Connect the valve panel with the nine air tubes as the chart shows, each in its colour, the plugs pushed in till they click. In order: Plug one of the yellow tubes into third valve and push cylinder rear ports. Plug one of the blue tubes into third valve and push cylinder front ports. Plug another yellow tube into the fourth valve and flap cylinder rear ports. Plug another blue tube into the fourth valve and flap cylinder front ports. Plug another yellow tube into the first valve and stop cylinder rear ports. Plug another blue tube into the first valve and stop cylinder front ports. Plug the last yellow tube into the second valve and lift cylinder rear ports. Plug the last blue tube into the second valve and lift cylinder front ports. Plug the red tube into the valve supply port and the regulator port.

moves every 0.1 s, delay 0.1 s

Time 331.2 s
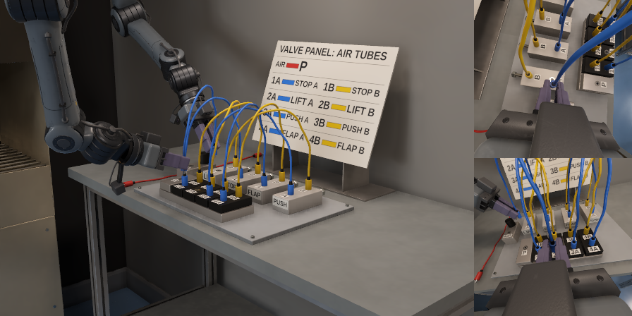C515 R469592572571536560565500424013e417498500 L483597627538580454423500436013e414514718

R506507505 L502504497
R512513510501501500500 L505508494
R515515513e507515519 L507510494
R512516511 L505509495
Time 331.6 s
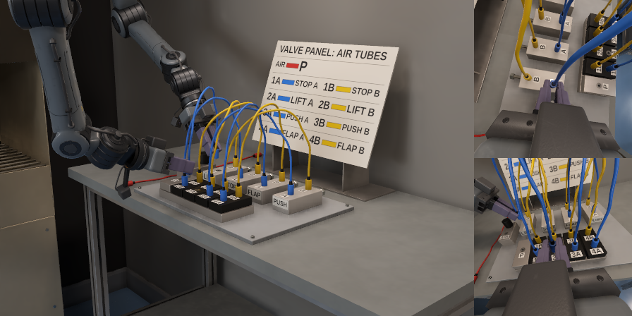C515 R472595575571535560564501423013e418501503 L484600625539580454423500436013e415514716

R509513507 L503508496
R505511504 L502507497
R502509502 L501506499
R500507501 L500505500
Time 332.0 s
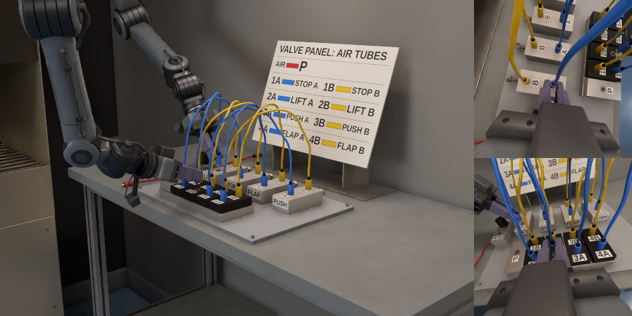C515 R476601578572536560564500423013e420506509 L485603624538580454423500436013e417516713

R499507500499500500500 L499506500
R499507499 L499507500
R499505500 L500505501
L500503501501499500500
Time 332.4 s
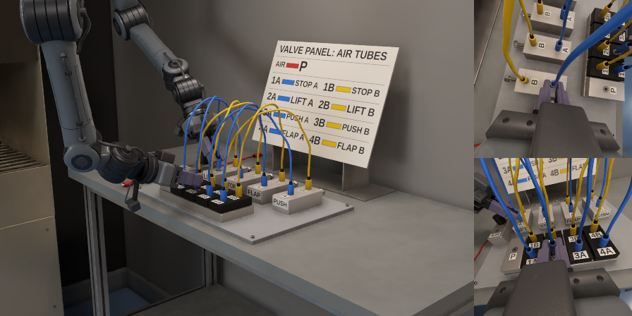C515 R475603578572536560564500423013e419507512 L485605624538580454423500436013e417516712

hold
hold
hold
R498505499499500502500 L499505502
R497508499 L498508503501500501500
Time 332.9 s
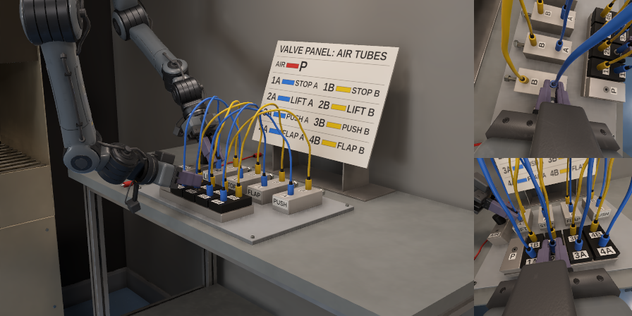C515 R475604578572535560564500423013e419508513 L485606624539580454424500435014e417516711

R497509499 L498510503
R496510499498500502500 L497511503502500502500
R496509499
L497506503502500501500
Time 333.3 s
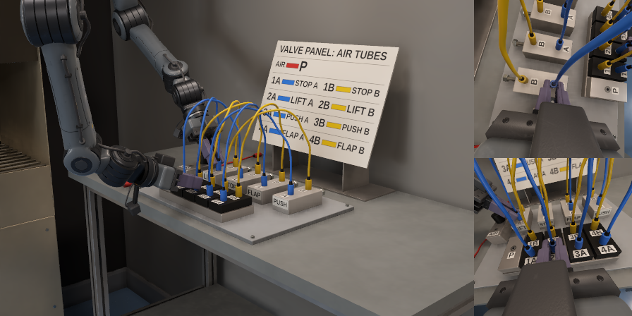C515 R475605578572536560564500423013e418509514 L485607624539580454424500435014e417516711

R498504499499500501500 L498504502501500500500
R499501500500500501500 L500501501
R500501500
L500500501500500500500
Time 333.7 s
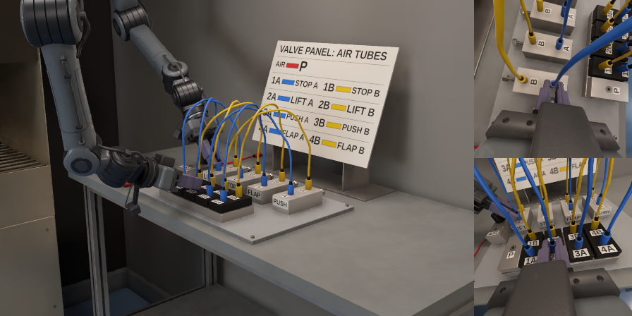C515 R475605578572535560564500423013e418509514 L485607624539580454424500436014e417517710

hold
hold
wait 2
R500501500500500500515 L500500501500500500514
hold
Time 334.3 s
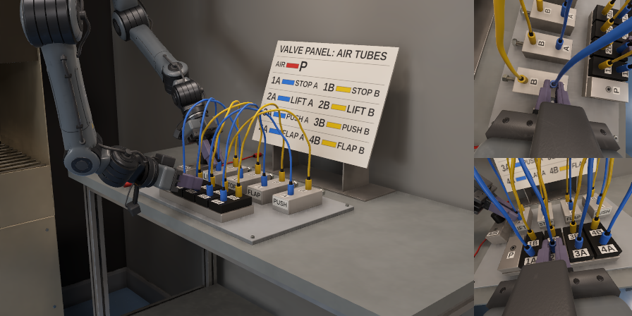C515 R475605578571536560564500423013e419509514 L485607624539580454424500436014e417516711

hold
hold
hold
hold
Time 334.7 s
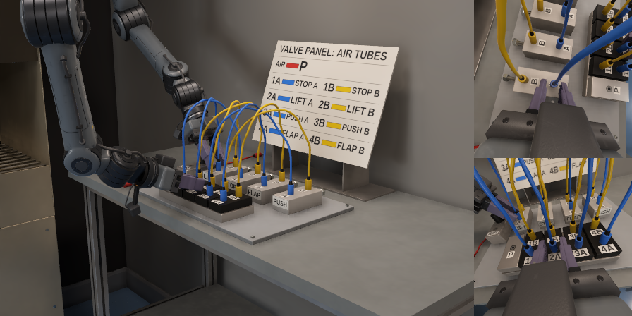C515 R475606578572536560564500423028e418509514 L485607624539580454424500436028e417516711

R495497496 L497495503e500498508
R488493490 L491485510e495494519
R480489483 L486475518501502501500
R474483479499500501500 L482468523503507502500
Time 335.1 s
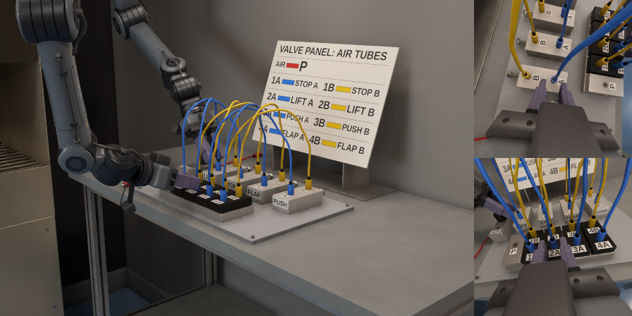C515 R472603575571536560564500423028e418508512 L483603627539580454423500436028e416515715

R477479482497500504500 L482468525504511503500
R484478492495500506500e506472470 L483474524506515504500
R483480506494499507500 L482480526506517504500
R473483521494498507500 L478485531506517503500
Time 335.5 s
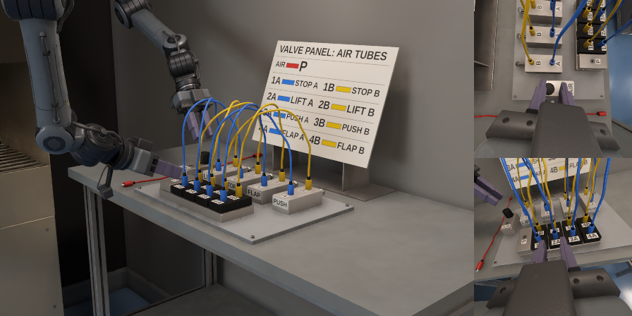C515 R463595569569544558564500423028e416497499 L475590638527585454413501451028e415507729

R462488531494498506500 L472490535506517503500
R459490535495498506500 L470492536505517503500
R460491536496498505500 L472492535504516502500
R460491536496499505500e491512511 L473492535504515501500
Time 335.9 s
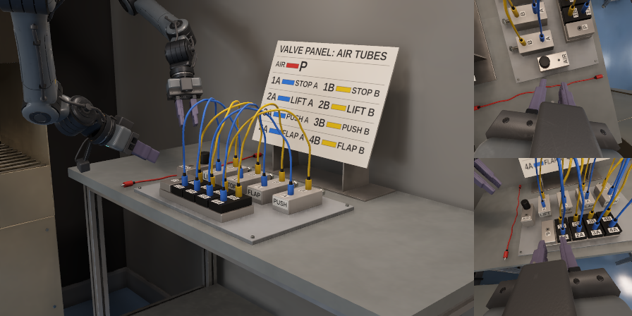C515 R447589583562556555566500425028e415494496 L463585653512589457403500474028e416497741

R458491536496499505500 L472493534505515501500
R460491535495498505500 L472493534505515501500
R464492531495498505500 L475493530504513501500
R473494525497499504500 L480495524503510501500
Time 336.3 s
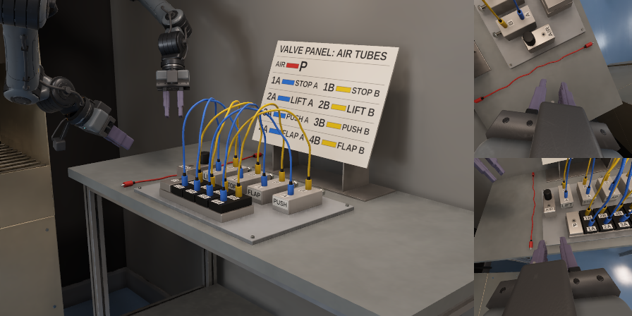C515 R429585598556564552568500427028e409500501 L451582668502592461400500496028e413486751

R483496515 L488497514502507500500
L495499505
R499500500499500500500
hold
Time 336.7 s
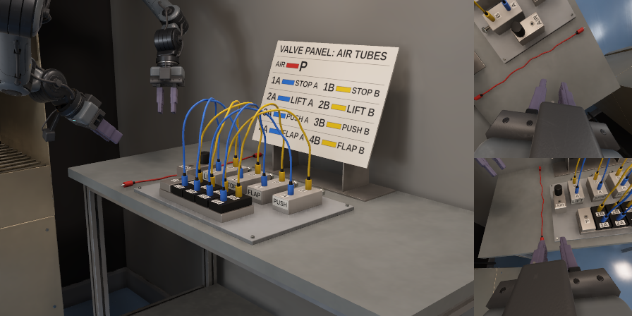C515 R423584603554566551568500427028e405503505 L446581673499593464400500504028e412480755

R500500501
hold
hold
R501503503498500503500 L508504503504503500500
R502506507496500505500 L517508507507507500500
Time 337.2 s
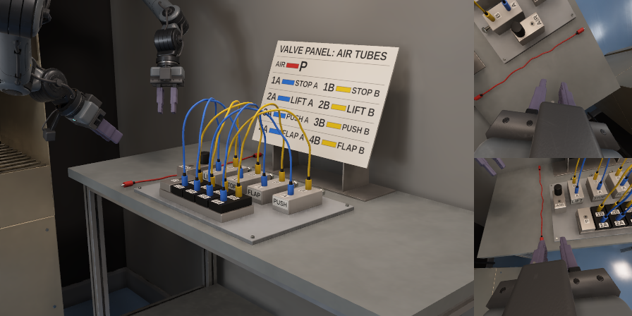C515 R423584604554567551568500427028e405504505 L447581673499593464400500504028e412480755

R505507511493501507500 L525512509510510499500
R503509514492501509500 L528515511513511498500
R503510514491500510500e509510514 L530516512514512497500
R503510513491500510500e510511515 L531515512514513497500
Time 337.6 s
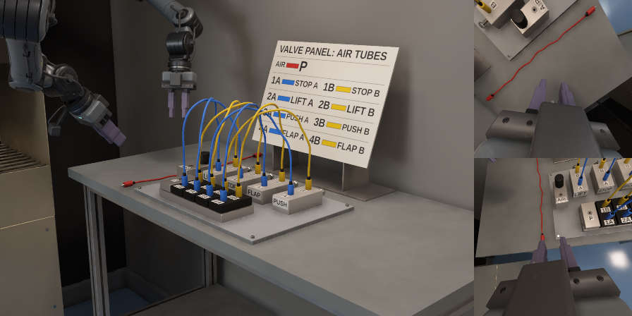C515 R424587608548576544568500426028e406507509 L456586677496597478402500518028e420487749

R504510513491501510500e508511516 L531515513513513496500
R503510513491501510500 L530516512513512495500
R503510513491501510500 L528516513513512495500
R504510513491500510500 L529516512513512494500
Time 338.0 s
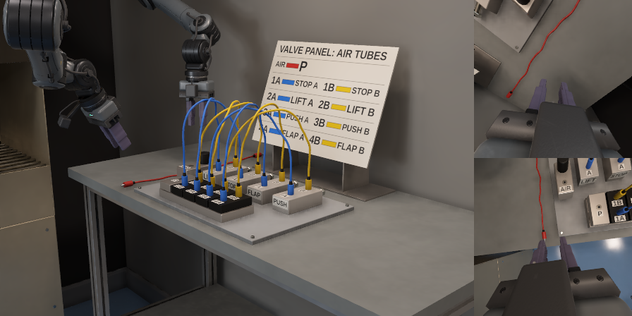C515 R425591614535588532567500426028e410511517 L470593682500600498407501536028e430493741

R503510513491500510500 L528515512513511493500
R503510512491501510500 L527513511513511493500e517503487
R502510511491501511500 L525512510513511492500
R503510510491501511500 L524510508513510491500
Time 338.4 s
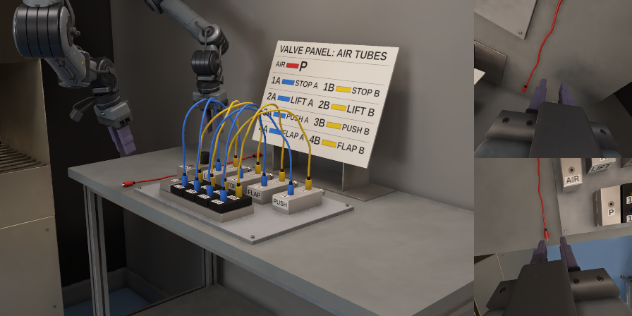C515 R427596619522596519566500425028e410516525 L482599688510598517415500552028e438496734

R502510510491501511500 L520509506513508490500
R502511509491501511500 L520507506513508489500
R502511508490500511500 L519506505513508489500
R502510507490500512500 L518505505513507488500
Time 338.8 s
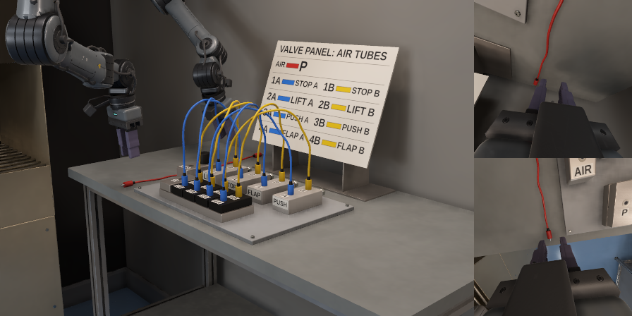C515 R428601624506600505565500424028e403520537 L492604691527590533423500564028e443497729

R502510507490501512500 L518505504512507488500
R501511507490501512500 L518505505512507488500
R502511507490501512500 L518505505512507487500
R501510506490501512500 L517505505511507487500
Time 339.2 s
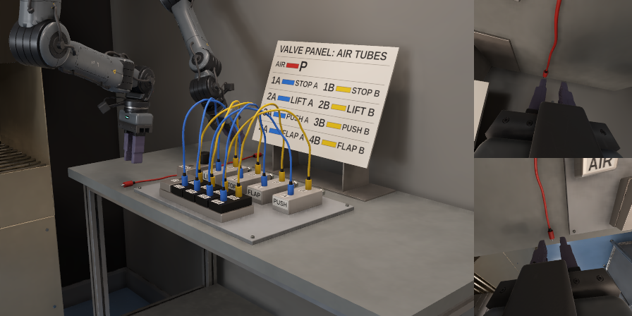C515 R429606627488599490565500424028e399522555 L500606693546576546430499572028e452496722

R501508505492501509500 L514504504508506490500
R501505504494501506500 L511503503506504493500
R500502502497500504500 L506501501503502496500
hold
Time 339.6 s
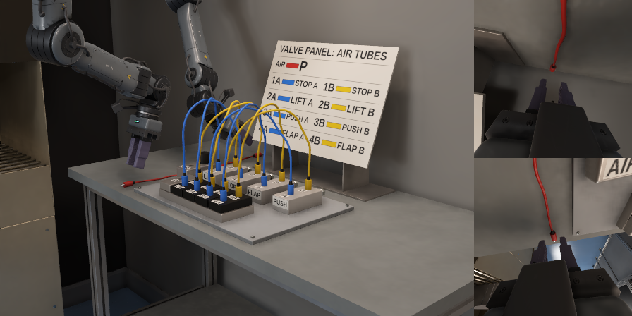C515 R429609629474594478563500423028e403522568 L506608695561561550437500577028e458497712

hold
hold
R497510497 L507510505500499500500
R493519494500499500500 L513519511
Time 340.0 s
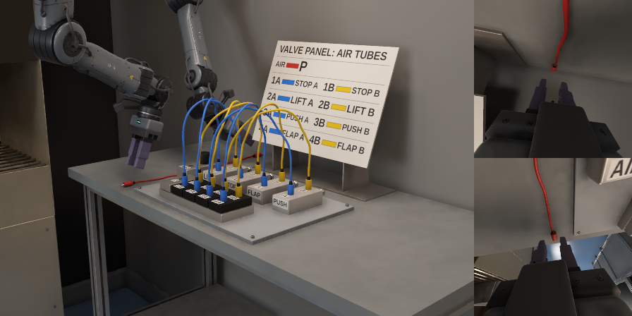C515 R429609629472593478564500423028e403522569 L507608695562560550437500578028e458497712

R492522493 L514522511500499500500
R494520495500499499500 L512521510
R496516496 L508516507
R498511497500500500500 L505510504
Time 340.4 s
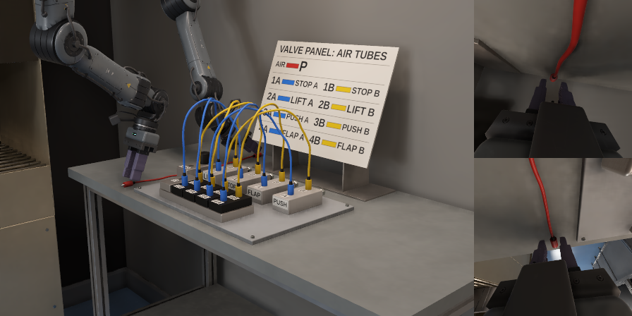C515 R426618627473593477565500424028e404522570 L513617700561560551436500577028e456502704

R499505499 L503505502
hold
hold
R500501501500500500472 L500501500500500500472
hold
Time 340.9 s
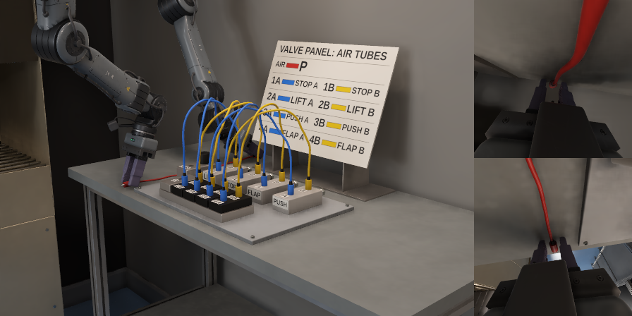C515 R425621626473593477565500424028e404522571 L514619701562560551436500577028e455504701

hold
hold
hold
hold
L500501500
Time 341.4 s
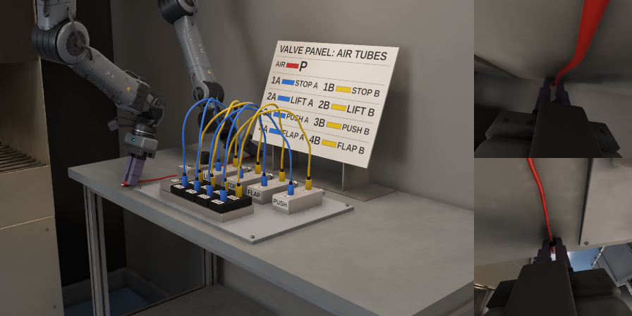C515 R425621626473593477565500424013e404522571 L514619701562560551436500577014e455504701

hold
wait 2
R500493498503500496500 L497493498496500504500
R499484496506500492500 L494484496493499508500
R497476496509499489500 L491477493491498511500
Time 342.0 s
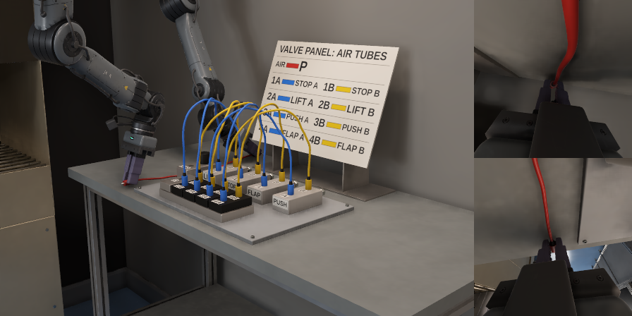C515 R425619625477595480565500424013e403522569 L513617700559564549436500577013e456502704

R496473494511499488500 L487474489488498514500
R496475492511498488500 L484475487487496514500
R496479492510497488500 L482478486488495514500
R497482491510496489500 L479483485488494513500e488495520
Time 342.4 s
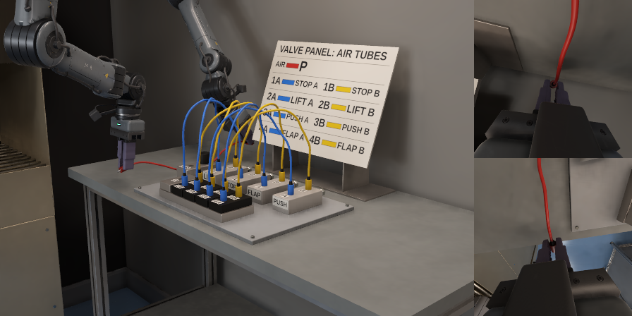C515 R424608623494600495567500425013e398521549 L507607696543582539432500573013e456493722

R496483489510496490500 L479484485487493513500e489497515
R497484489509495491500 L477485485487492513500e489499512
R497486489509495491500 L477485485487492512500
R498486490510496491500 L476486485487492511500
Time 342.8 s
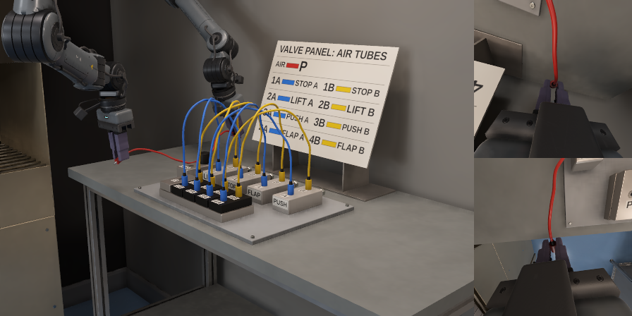C515 R423600618509599509572500430013e404518531 L497600689523594525425500566013e450492729

R499486490510496491500 L475487485487491511500
R502487490509496492500e517488476 L475487486487489510500
R504489491509496492500 L475487486487488509500
R506490492509496492500 L474487487487488508500
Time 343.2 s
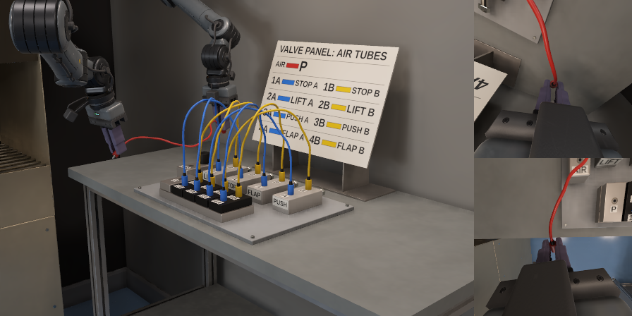C515 R423594614521595524576500435013e412512519 L486594682506600508416501554013e446491733

R507490493509495492500 L473487488488487507500
R510491494510495492500 L474487489488486506500
R510491494510496493500 L474487488488486505500
R510491494509496493500 L473488488488486504500
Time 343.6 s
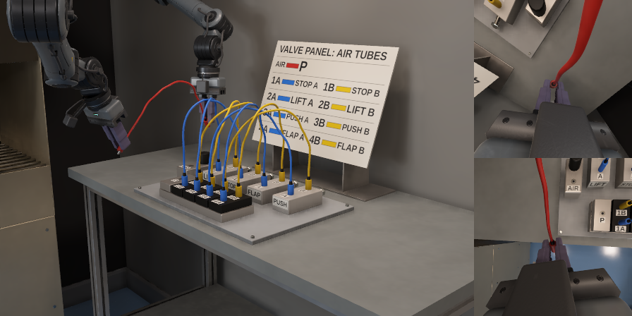C515 R426590611529587539580500440013e414507510 L475588677497599490407500536014e439490740

R510492493509496493500 L473488489488486504500
R510492493510496494500 L474488490487485503500
R510492493509497494500 L474488490488486502500
R508494495507497495500 L478491492490489501500
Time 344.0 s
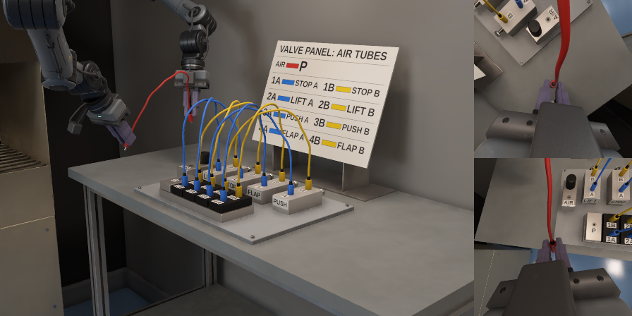C515 R431586608535578552583500445013e415501503 L463583672496596471401500514014e428486748

R506496497506498496500 L485493494493492501500
R503498498 L493496496496496500500
hold
R500500500
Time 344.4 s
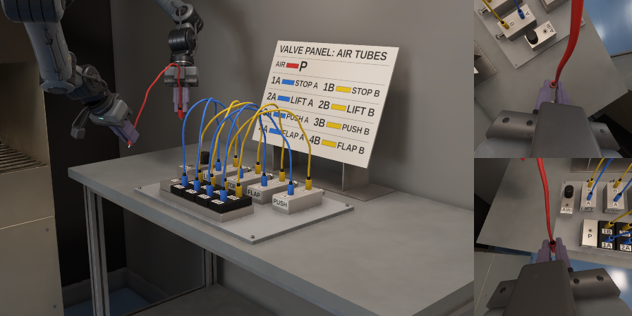C515 R433585607537572558585500447013e416498500 L457580670499593462400500504014e421482752

hold
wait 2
R505501495502502498500 L501502492498496500500
R511503491505504497500 L502505484495492500500
R515505486507506495500 L501507475493488500500
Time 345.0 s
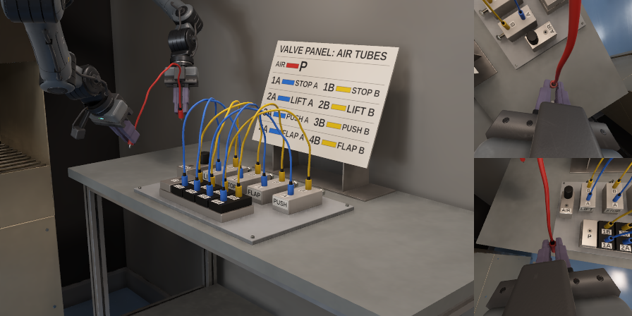C515 R434585606538571559584499446013e416498500 L457581669499592461400500502014e421483752

R518505485508507494500 L502508472493486499500
R519504484509508494500 L501509472493485499500
R519504484509508493500e498502502 L501509473493484499500
R517504485508507493500 L500511477494484498500
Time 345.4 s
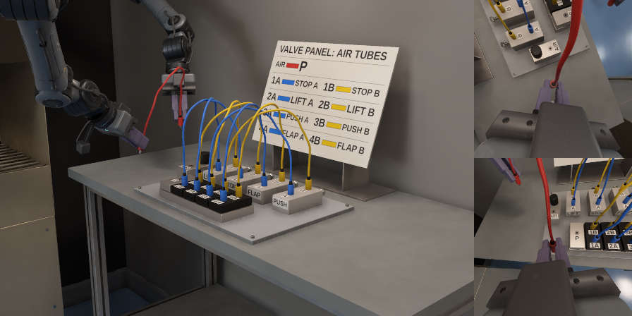C515 R441587600550561562578500437013e414497499 L458584657508588452402500482014e417489748

R517505486507507493500 L499513481496484498500e487513490
R516505488506507494500 L498513482496483498500
R516505491506507494500 L500513482496483498500
R516505497506506494500 L504514480497483498500
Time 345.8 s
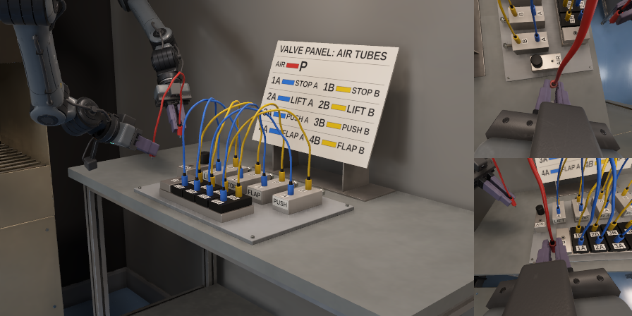C515 R449589593562548562571500430013e412500501 L458589648523583450409500459014e411496743

R516505503505505494500 L510514476497484498500
R515504507503504495500 L513512478498487498500
R512503508502503497500 L513509483499491498500
R506502505 L508505491499495499500
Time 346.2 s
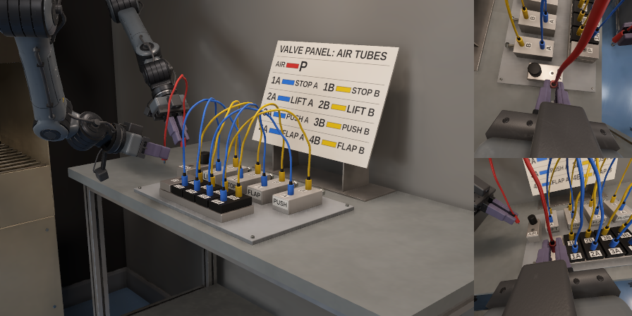C515 R456591594570537560565500424013e410505508 L462595638536580453421500439014e406505734

L502502497
hold
hold
hold
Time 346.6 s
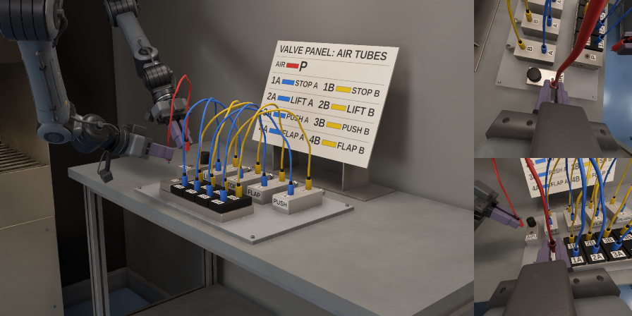C515 R457592595571536560564500423013e410506509 L463597636539580454424500435014e406507730

hold
R506507506501500500500 L503504497
R512514510 L506508494
R515516512 L507509493
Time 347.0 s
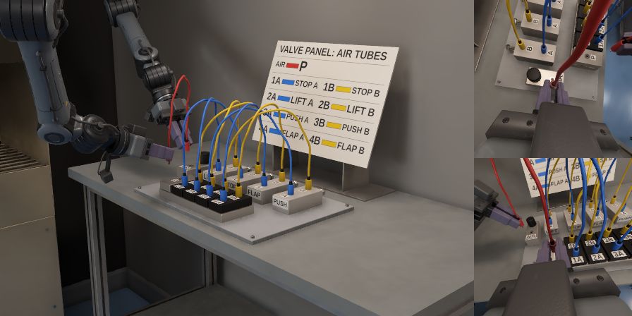C515 R458593596571536560564500424013e410507511 L464598635539580454424500435014e406507730

R513515510 L505509493
R509513508 L503509495
R505511505 L502507498
R502509502 L501505499
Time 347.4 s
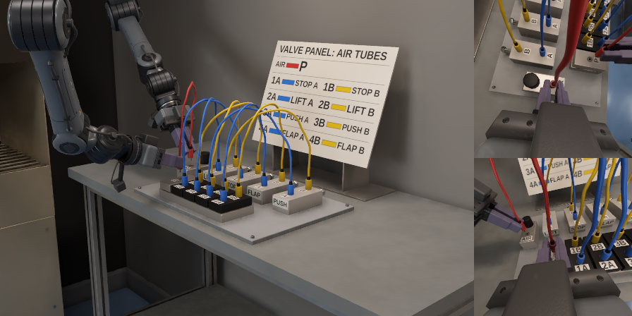C515 R464599601572535560564500423013e412512518 L466602633539580454424500435014e408510726

R500507500 L500505500
R499507499 L500506500501501500500
R499507500 L499507501
R500505500 L500505501
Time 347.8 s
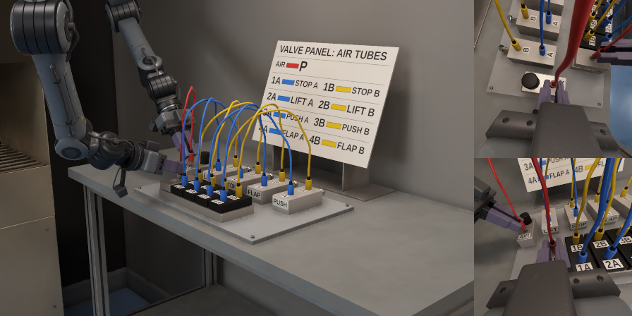C515 R464603601571536560564500423013e411513521 L466604632539580454423500436014e408511724

hold
hold
R499505499499500501500 L499505502501499501500
R498508499498500502500 L498508503502499501500
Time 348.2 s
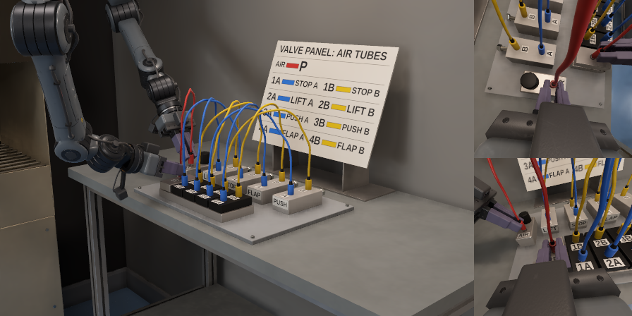C515 R464604601572535560564500423013e411514522 L466605632539580454423500436014e408511724

R497509499 L498509503502500501500
R497510498 L497510504
R497509498498499502500
hold
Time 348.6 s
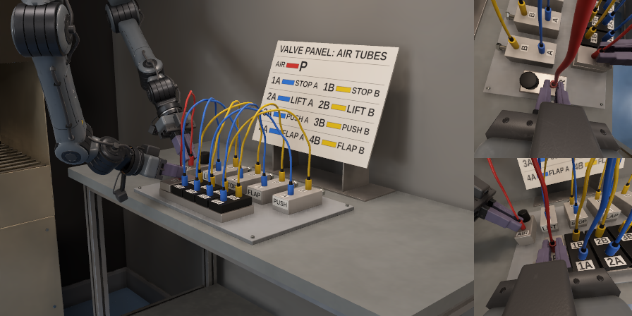C515 R464605601572535560564500423013e410515524 L466606632539580454423500436014e408512723

R498504499499500501500 L499503502
R500501500 L500501501501500501500
hold
R500501500500500500500 L500501501500499500500
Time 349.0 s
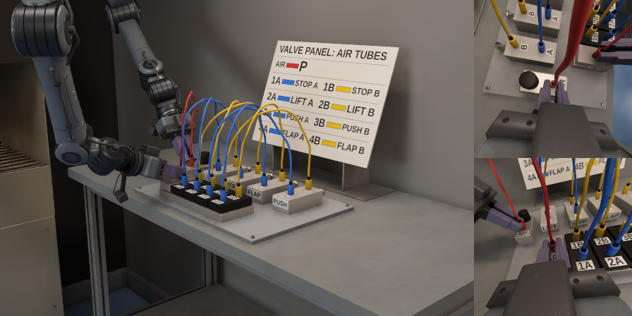C515 R464605601571536560565500424013e411515523 L466607632538580454423500436014e408512723

hold
hold
R500501500500500500515 L500501501501500500510
L500501501501500500507
hold
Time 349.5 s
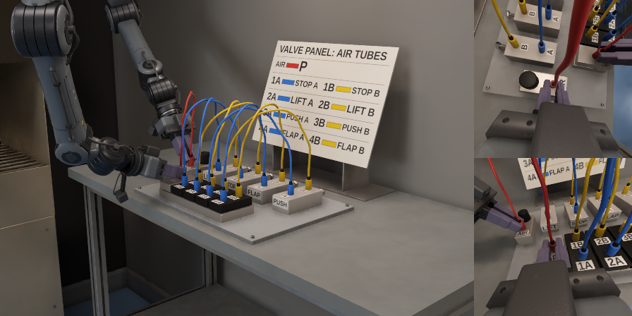C515 R464605601571535561565500424013e410515524 L466607632539580454423500436014e408512723

hold
hold
hold
R499499499 L500498501
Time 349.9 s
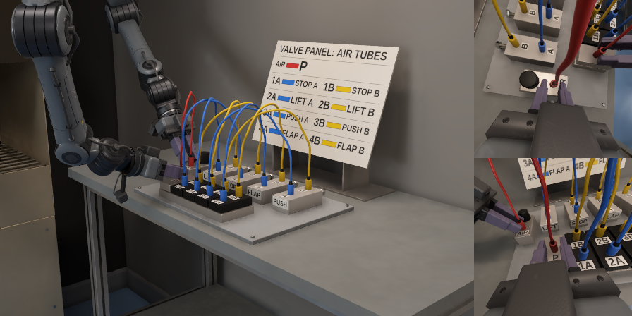C515 R464606601571535561565500424028e410515524 L466607632539580455424501436020e408512723

R492496494e501497492 L495489507
R484492487 L489480514500501500500
R475486480499500501500 L485473522501504502500
R470481476498500502500 L485469527503507503507e503473536
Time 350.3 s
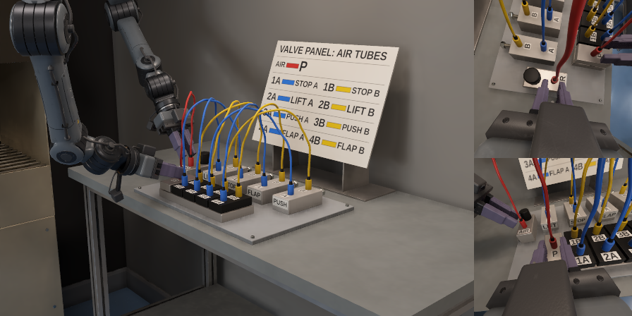C515 R461604598571535561565500424028e410513520 L464602636539580454423501436021e407509728

R472478478496500505500 L490471529506511504500
R476478484495500507500 L492477530507514505500
R477481496494501507500 L492483530507516504500
R474484508494501507500 L488487532507517504500
